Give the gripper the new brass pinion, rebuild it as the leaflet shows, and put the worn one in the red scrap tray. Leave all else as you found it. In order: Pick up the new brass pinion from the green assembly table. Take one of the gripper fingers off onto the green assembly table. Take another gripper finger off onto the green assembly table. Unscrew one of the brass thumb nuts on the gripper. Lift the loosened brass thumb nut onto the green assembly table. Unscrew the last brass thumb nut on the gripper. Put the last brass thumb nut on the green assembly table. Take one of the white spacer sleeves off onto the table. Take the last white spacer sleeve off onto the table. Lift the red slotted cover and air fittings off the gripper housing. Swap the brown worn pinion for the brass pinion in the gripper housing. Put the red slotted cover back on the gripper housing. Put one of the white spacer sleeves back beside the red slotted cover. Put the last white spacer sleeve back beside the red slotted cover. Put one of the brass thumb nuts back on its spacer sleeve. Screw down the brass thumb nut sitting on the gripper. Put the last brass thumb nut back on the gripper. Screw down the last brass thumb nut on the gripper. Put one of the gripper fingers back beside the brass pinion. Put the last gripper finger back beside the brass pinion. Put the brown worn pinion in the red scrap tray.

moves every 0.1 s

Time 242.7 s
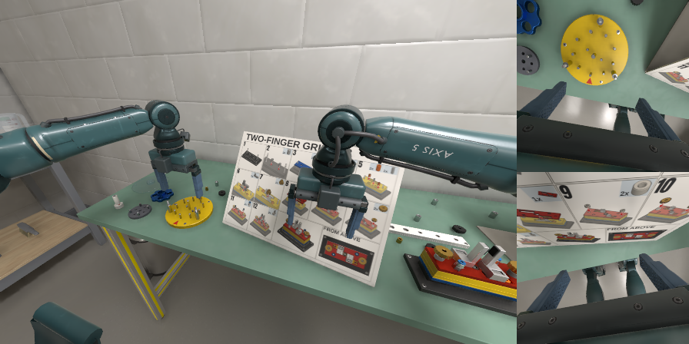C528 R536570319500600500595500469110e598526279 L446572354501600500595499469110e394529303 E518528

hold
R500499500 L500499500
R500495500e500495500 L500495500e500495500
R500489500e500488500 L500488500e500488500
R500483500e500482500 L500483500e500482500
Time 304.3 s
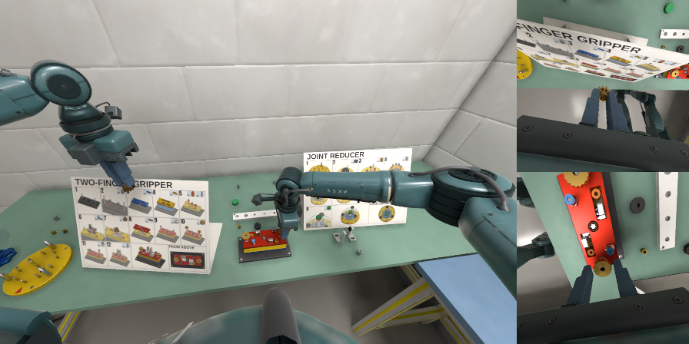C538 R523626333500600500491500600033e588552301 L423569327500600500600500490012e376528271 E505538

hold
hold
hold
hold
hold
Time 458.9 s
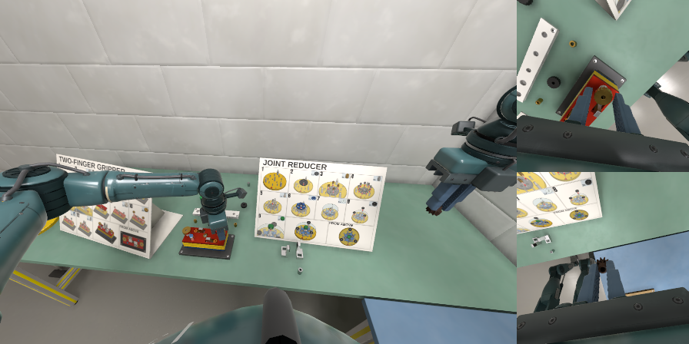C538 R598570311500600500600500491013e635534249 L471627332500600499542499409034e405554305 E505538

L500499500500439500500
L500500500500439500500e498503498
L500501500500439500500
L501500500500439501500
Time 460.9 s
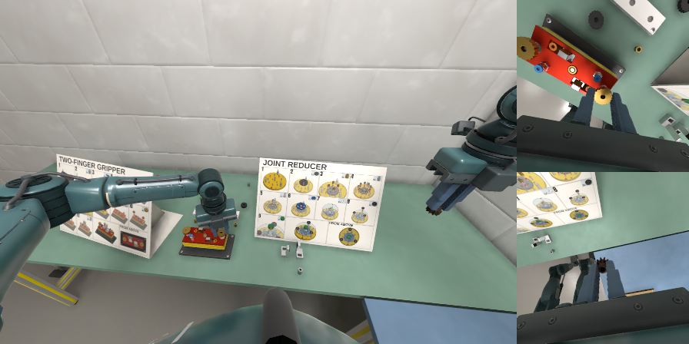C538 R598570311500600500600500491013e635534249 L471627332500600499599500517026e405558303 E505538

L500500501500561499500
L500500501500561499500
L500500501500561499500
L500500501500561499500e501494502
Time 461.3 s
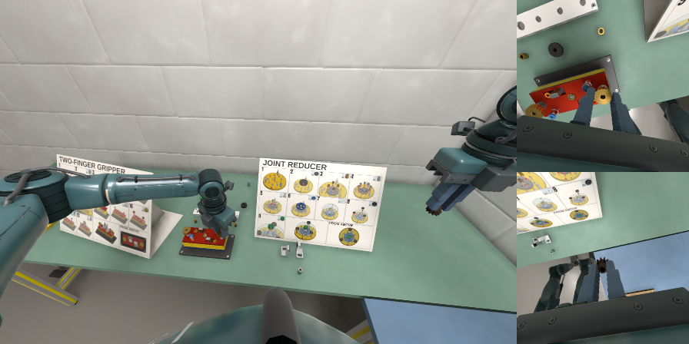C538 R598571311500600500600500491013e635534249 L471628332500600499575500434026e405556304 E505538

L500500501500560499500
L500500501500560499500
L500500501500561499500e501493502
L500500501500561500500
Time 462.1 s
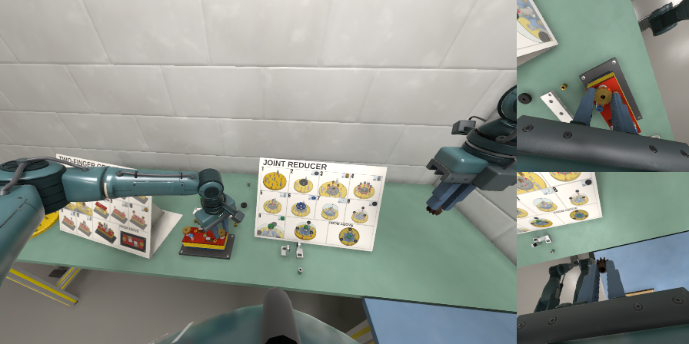C538 R598570311500600500600500491013e635534249 L471627332500600500429500430026e406551305 E505538

L500500500500561500500
L500500500500560500500
L500500500499561500500e502494502
L499500500499561500500
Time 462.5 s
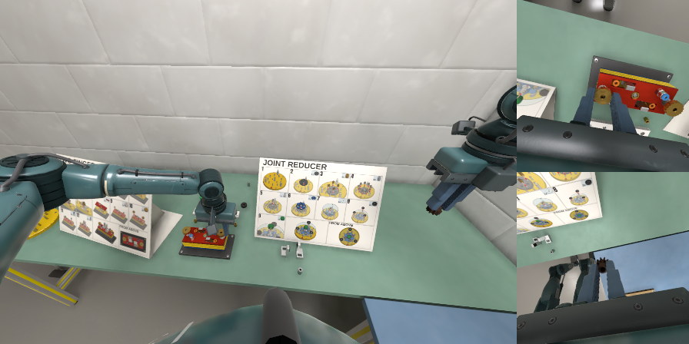C538 R598570311500600500600500491013e635534249 L471627332500600499401500510026e406549306 E505538

L499500500500561500500
L499500500500556499500
L499500501500536499500
L499500501500514500500
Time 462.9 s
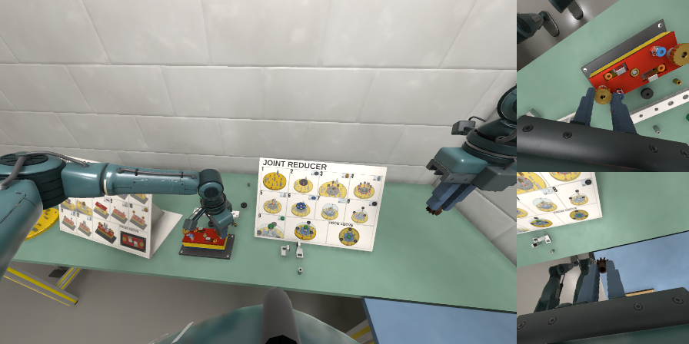C538 R598570311500600500600500491013e635534249 L471627332500600500433500575026e406548306 E505538

hold
hold
L499500500500500500510
L499500500500500500508e501495501
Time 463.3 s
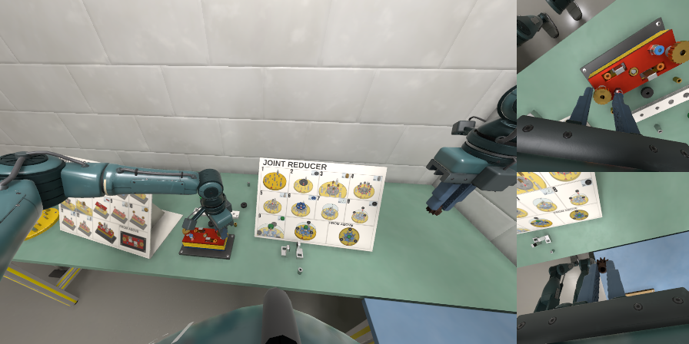C538 R598570311500600500600500491013e635534249 L471627332500600500435500576032e406548306 E505538

L500500500e501496501
hold
L500500500499486500500
L500500500500463500500
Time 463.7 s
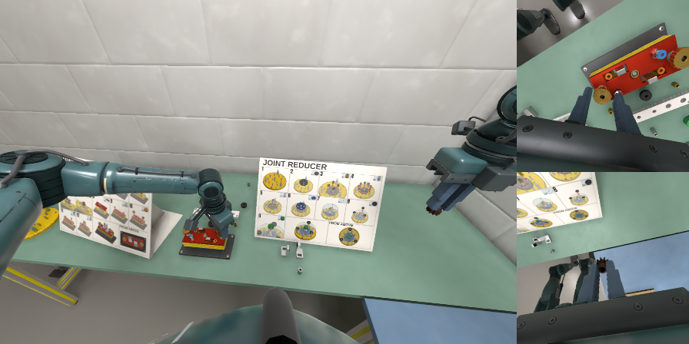C538 R598570311500600500600500491013e635534249 L471627332500600499425501567034e406547306 E505538

L500500500500446500500
L500500500500441500500e499503499
L500500500500439500500
L500500500500439501500
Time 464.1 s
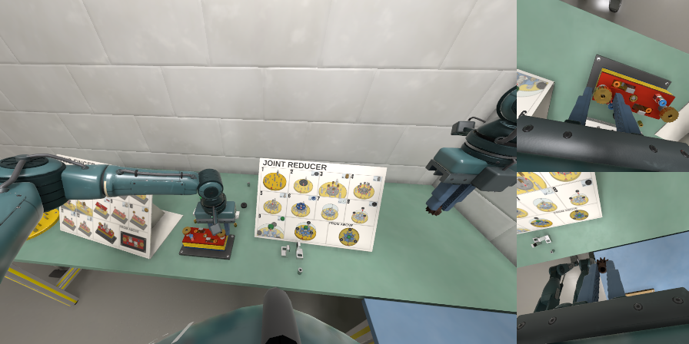C538 R598571311500600500600500491013e635534249 L471628332500600499401500487034e406549306 E505538

L500500500500439501500e499505499
L500500500500439500500
L500500499500439500500e499503499
L500500500500440500500
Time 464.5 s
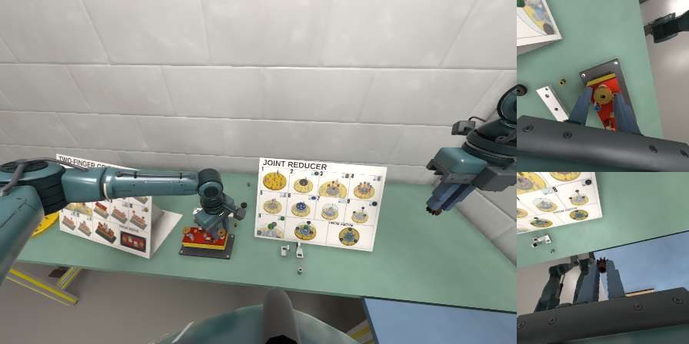C538 R598570311500600500600500491013e635534249 L471627332500600499447500415034e405551305 E505538

L501500500500439500500
L500500500500439501500e499503499
L500500500500439501500
L500500500500439500500
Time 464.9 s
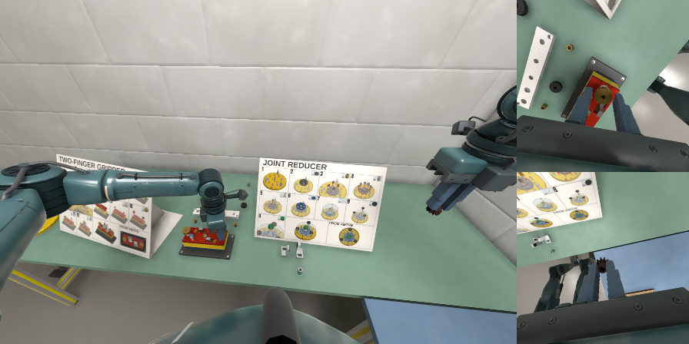C538 R598570311500600500600500491013e635534249 L471627332500600499531500405034e405553305 E505538

L500500500500439500500
L500500500500439500500e498504498
L500500500500439500500
L500500500500439500500
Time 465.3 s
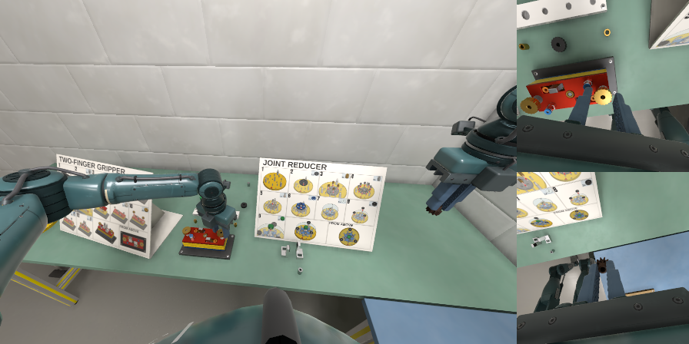C538 R598571311500600500600500491013e635534249 L471627332500600499593500464034e405555304 E505538

L500500500500439500500e500504499
L500500500500440500500
L500500500500439500500
L500500499499438500500
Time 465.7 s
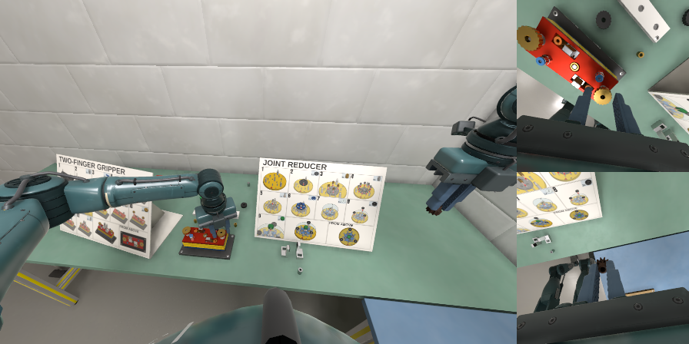C538 R598571311500600500600500491013e635534249 L471627332500600499592500539034e404558303 E505538

L501500500500439500500e500504499
L500500500500440501500
L500500500500454501466
L500500500500476500500
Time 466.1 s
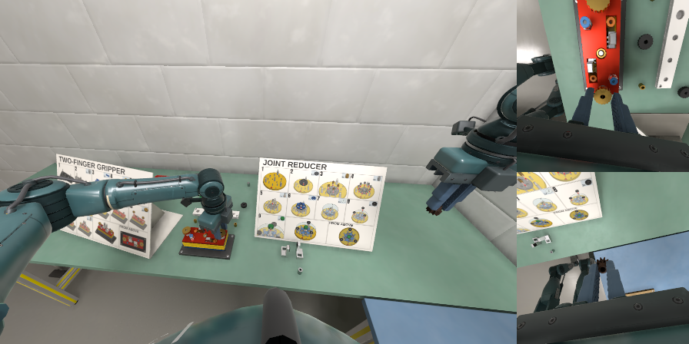C538 R598570311500600500600500491013e635534249 L471627332500600499531501595027e404560303 E505538

hold
hold
L501500500500513500500
L500500500500536500500
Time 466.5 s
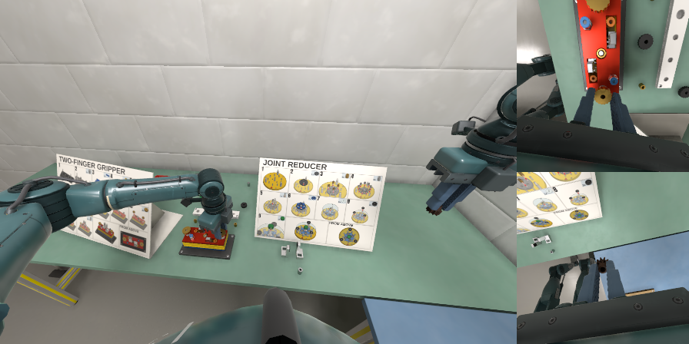C538 R598570311500600500600500491013e635534249 L471627332500600499542501591026e405560303 E505538

L500500500500554499500e500493502
L500500500500560499500
L500500500500561499500
L500500500500561499500e501494502
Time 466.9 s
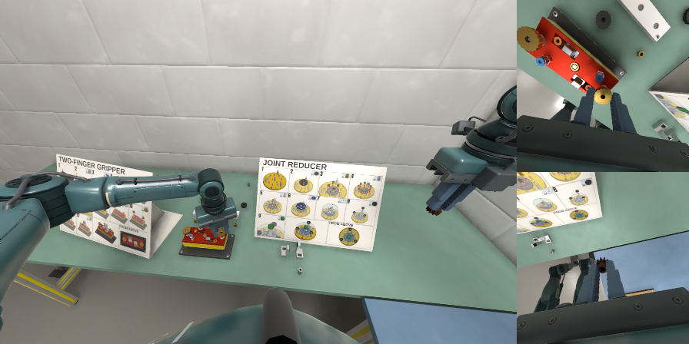C538 R598570311500600500600500491013e635534249 L471627332500600499596501527026e405558303 E505538

L500500500500561499500
L500500500500561499500
L500500500500561499500e500492502
L500500500500561499500
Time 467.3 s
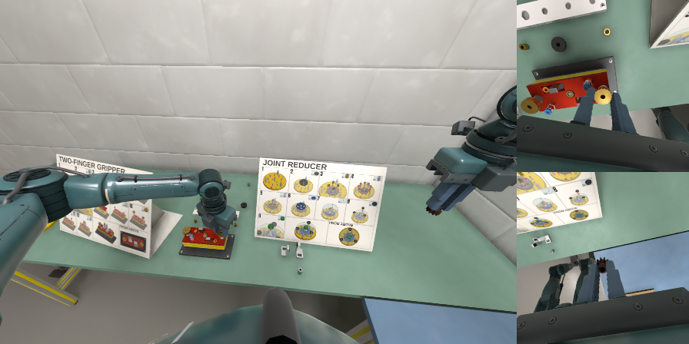C538 R598570311500600500600500491013e635534249 L471627332500600500583500444026e405555304 E505538

L500500501500561499500
L500500501499561500500
L500500501499561500500
L500500500500561500500e501493502
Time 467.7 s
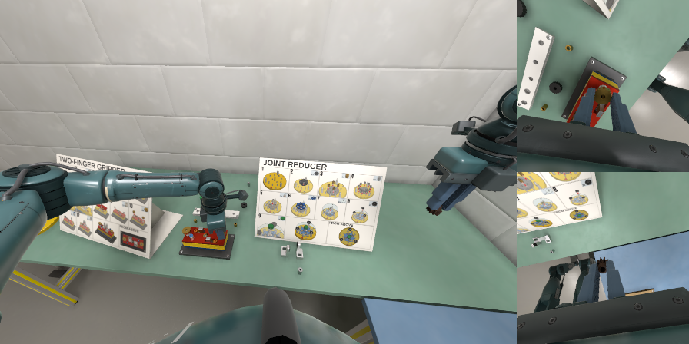C538 R598570311500600500600500491013e635534249 L471627332500600499509499400026e405553305 E505538

L500500500500560499500
L500500501500561499500
L500500501500561500500
L500500501500561500500e502494502
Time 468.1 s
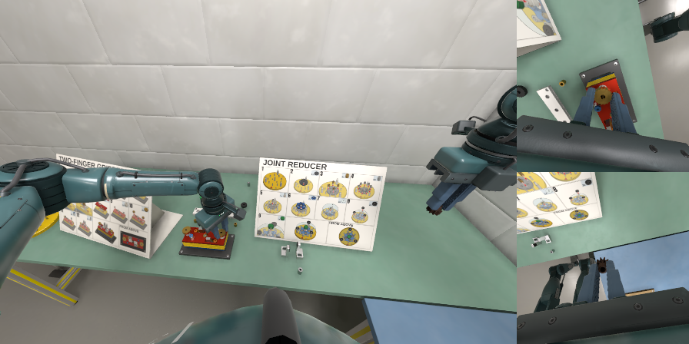C538 R598570311500600500600500491013e635534249 L471627332500600499429500430026e405551305 E505538

L500500501500560500500
L500500501500560500500
L499500501500561500500e500494501
L499500501500561500500
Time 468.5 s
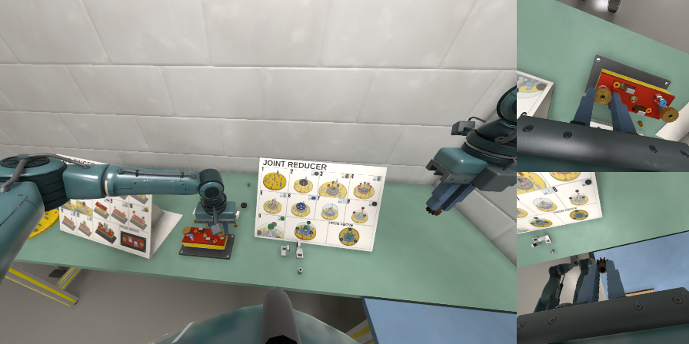C538 R598571311500600500600500491013e635534249 L471628332500600499401500510026e406549306 E505538

L499500501500561499500
L499500501500561499500
L499500501500548499500e501495501
L499500501500524500500
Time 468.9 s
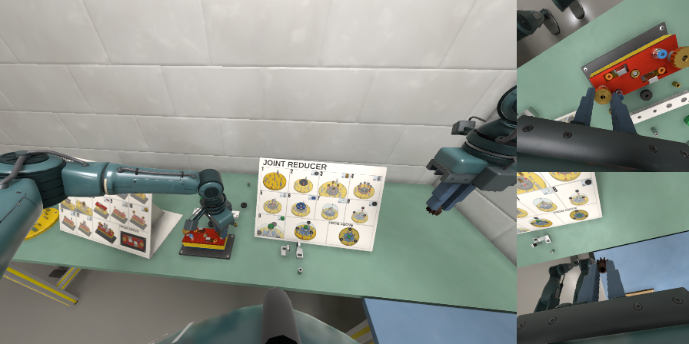C538 R598570311500600500600500491013e635534249 L471628332500600499434500575026e406548306 E505538

hold
hold
L499500501500500500510
L499500501500500500508
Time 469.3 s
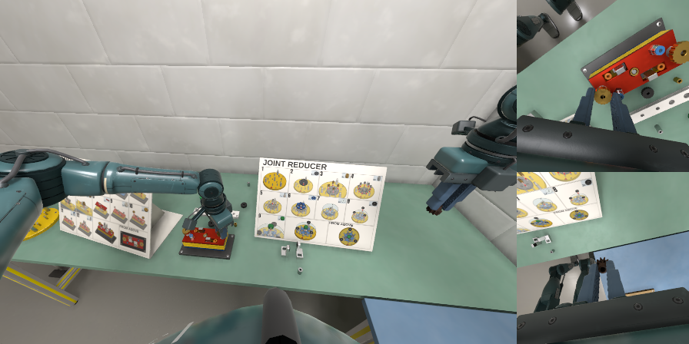C538 R598570311500600500600500491013e635534249 L471627332500600499435500576027e406547306 E505538

hold
hold
L500500499500496500500
L500500499500475500500
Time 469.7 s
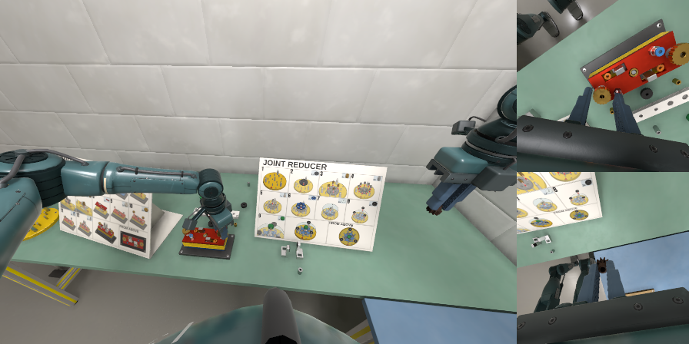C538 R598570311500600500600500491013e635534249 L471627332500600500431500572034e406547306 E505538

L500500500500453500500
L500500500500442500500
L500500500500440500500e501503500
L500500500500440500500
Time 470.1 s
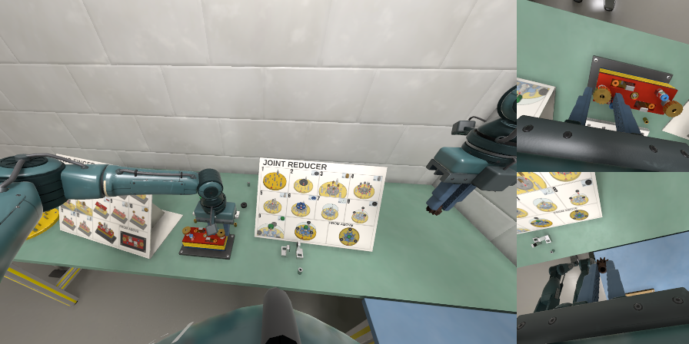C538 R598570311500600500600500491013e635534249 L471627332500600499400500498034e406549306 E505538

L501500500500439501500
L500500500500439501500e501504500
L500500500500439500500
L500500500500439500500
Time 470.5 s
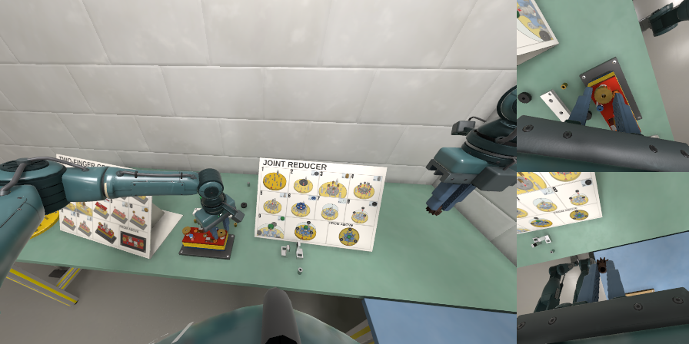C538 R598570311500600500600500491013e635534249 L471628332500600499438500422034e405551305 E505538

L500500499500439500500e499503499
L500500500500439500500
L500500500500440500500
L500501500500439501500
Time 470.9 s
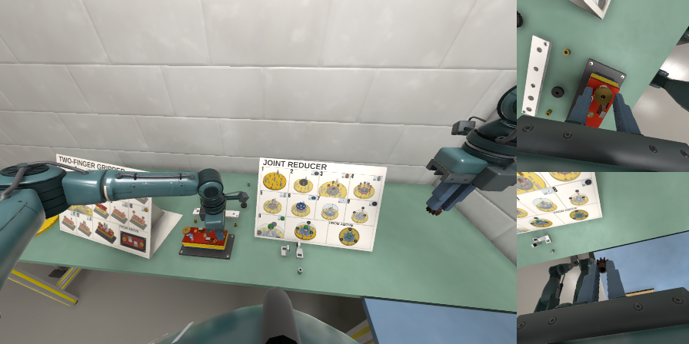C538 R598570311500600500600500491013e635534249 L471627332500600499521499402034e405553305 E505538

L500500500500439501500e500505499
L501500500500439500500
L500500500500439500500e500504499
L500500500500439500500
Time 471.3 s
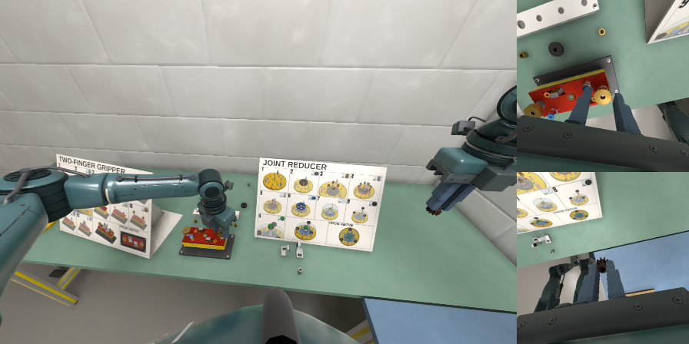C538 R598570311500600500600500491013e635534249 L471628332500600499589500454034e405555304 E505538

L500499500500440500500
L500500499500439500500e499505498
L500500500500438500500
L500500500500439500500
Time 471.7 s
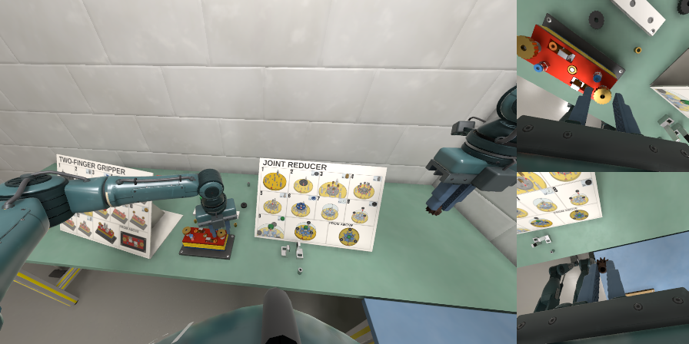C538 R598571311500600500600500491013e635534249 L471628332500600499592500540034e405558303 E505538

L500500500500439500500e500504499
L500500500500440501500
L501500500500444501466
L500500500500464500500
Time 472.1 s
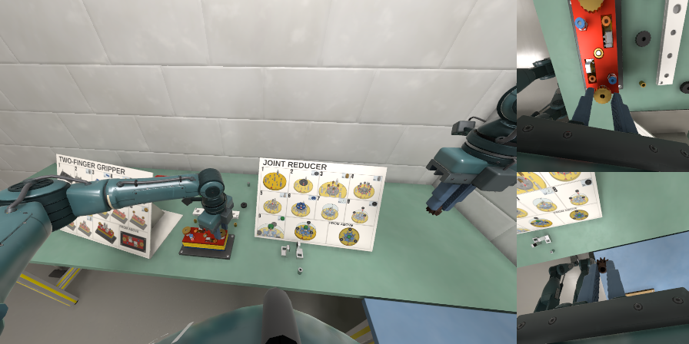C538 R598570311500600500600500491013e635534249 L471627332500600499534501594027e405560303 E505538

hold
L500500500500498500500
L500500500500504500500
L500500500500524500500
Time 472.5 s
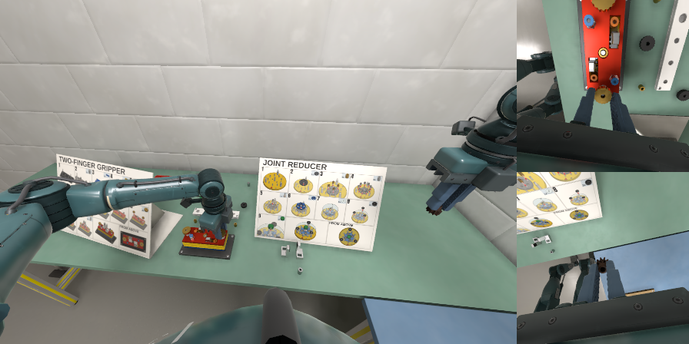C538 R598570311500600500600500491013e635534249 L471627332500600499535501594026e405561302 E505538

L500500501500547500500e500493502
L500500501500558499500
L500500501500561499500
L500500501500561499500
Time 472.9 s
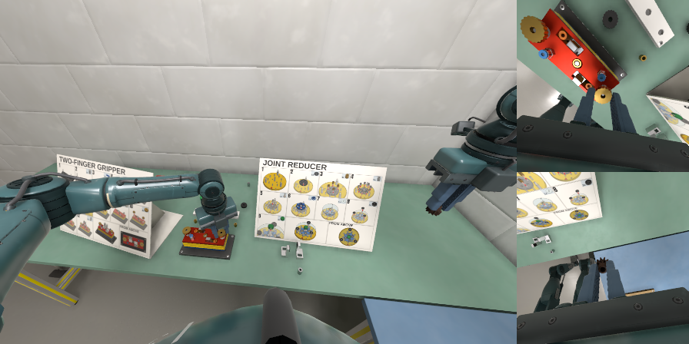C538 R598571311500600500600500491013e635534249 L471628332500600499592501538026e405559303 E505538

L500500501501561499500e500492502
L500500501501561499500
L500500501500561499500
L500500501500561499500
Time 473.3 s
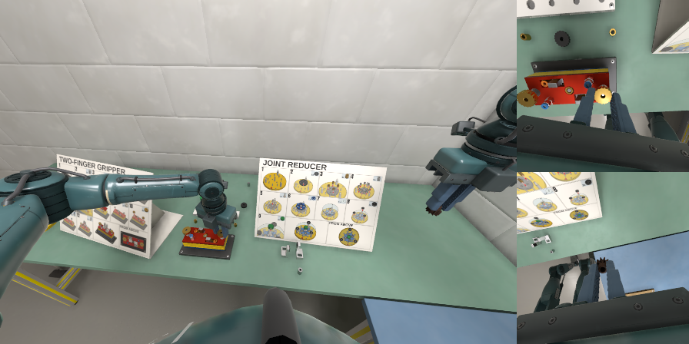C538 R598571311500600500600500491013e635534249 L471628332500600499588500453026e405556304 E505538

L500500501500561499500e501494502
L500500501500561499500
L500500501500561499500
L500500501500561499500e501492502
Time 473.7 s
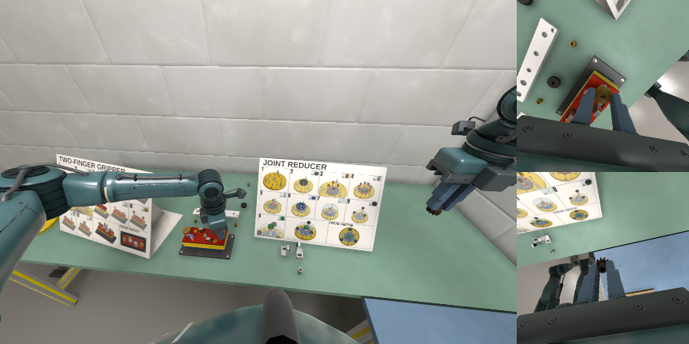C538 R598570311500600500600500491013e635534249 L471628332500600500520500402026e405554304 E505538

L500500501499561500500
L500500501500561500500
L500500500500561500500
L500500500500561500500
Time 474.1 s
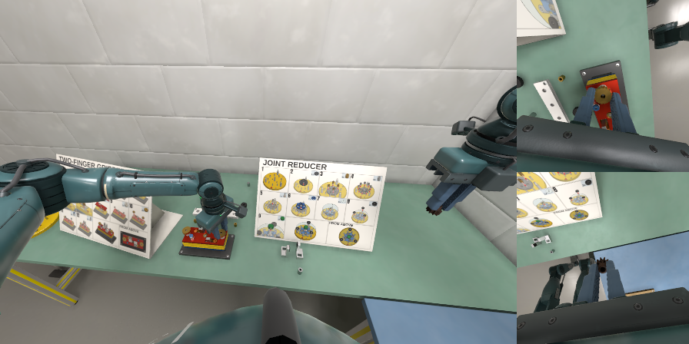C538 R598570311500600500600500491013e635534249 L471628332500600500437500422026e405551305 E505538

L500500500500561500500e502494502
L500500500500561500500
L500500500499561500500
L500500500499561500500
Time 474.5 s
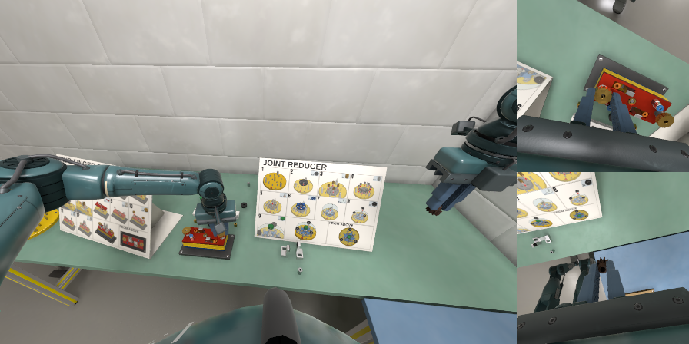C538 R598571311500600500600500491013e635534249 L471628332500600499400500499026e406550306 E505538

L499500500500561500500e500493501
L499500500500561499500
L499500500500557500500
L499500500500536500500
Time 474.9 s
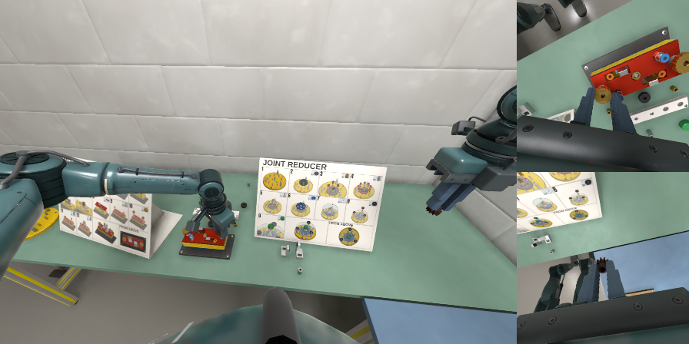C538 R598570311500600500600500491013e635534249 L471628332500600500431500572026e406548306 E505538

hold
hold
L499500500499500500500
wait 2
L499500500500499500510
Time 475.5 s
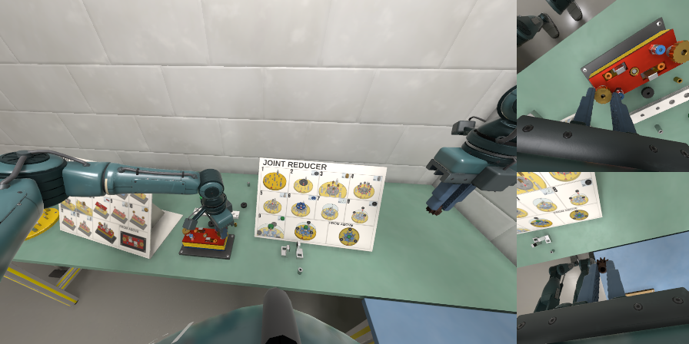C538 R598570311500600500600500491013e635534249 L471628332500600499435500576026e407548306 E505538

L499500500500499500508
L499500500
hold
L500500500500496500500
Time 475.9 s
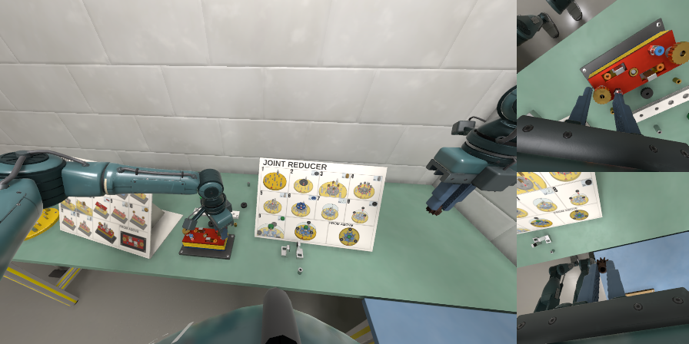C538 R598570311500600500600500491013e635534249 L471628332500600500435500576034e406548306 E505538

L500500500500476500500
L500500500500454500500e500500500
L500500500500442500500
L501500500500440500500
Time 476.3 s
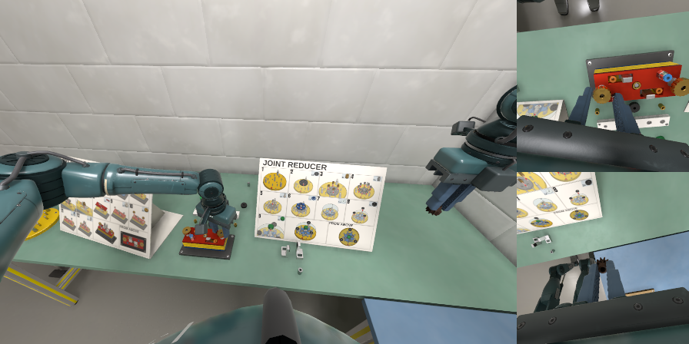C538 R598571311500600500600500491013e635534249 L471628332500600499405500531034e406548306 E505538

L500500499500439500500
L500500500500439500500e499503499
L500500500500438500500
L500500500500438501500
